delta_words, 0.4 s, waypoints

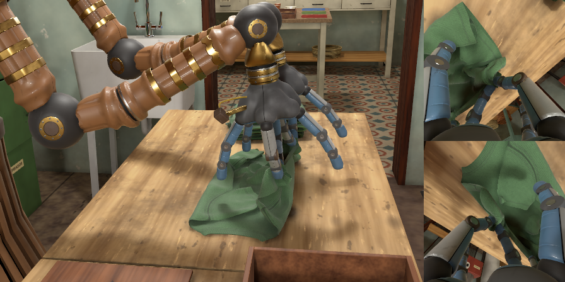R 118 415 984, 15 99 -4, 20 0 98, 0, tips 0 -11 179, 116 0 177, 1 9 179, -116 0 177. L 175 425 1183, 24 97 -6, 33 -2 94, 0, tips 0 10 175, 115 0 177, 0 -10 174, -116 0 177. Camera 500, -1 34 94, 100 3 0

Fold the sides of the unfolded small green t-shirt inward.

R left 30 down 15 away 8 cw 1 close 1t500527481i501500500m500462470r500500500 L left 17 down 1 away 9 ccw 1 tipright 1 close 1t500483489i500500499m500526481r500500500
